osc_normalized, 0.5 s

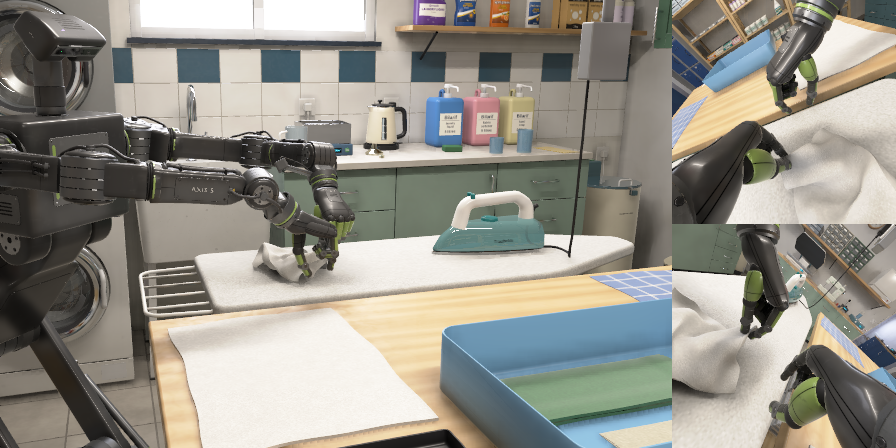R 635 99 51, 8 13 -99, 57 81 16, 20, tips 15 23 125, 15 71 126, 7 44 74, -10 40 66, -21 39 59. L 585 215 51, -9 -13 -99, -84 53 1, 0, tips 15 -50 124, 15 -65 125, 7 -46 64, -10 -43 56, -22 -42 51. Camera 1248 -1046 462, -44 87 -24, 89 45 1

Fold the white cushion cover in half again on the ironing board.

[-0.137, 0.063, 0.064, 0.099, 0.176, -0.443, 0.43, 0.000, -0.015, 0.000, 0.000, 0.015, 0.000, 0.000, 0.000, 0.000, 0.000, 0.000, 0.000, 0.000, 0.000, 0.000, 0.000, -0.002, 0.002, -0.062, 0.029, 0.001, 1.00, 0.000, 0.000, 0.000, 0.000, 0.000, 0.000, 0.000, 0.000, 0.000, 0.000, 0.000, 0.000, 0.000, 0.000, 0.000]
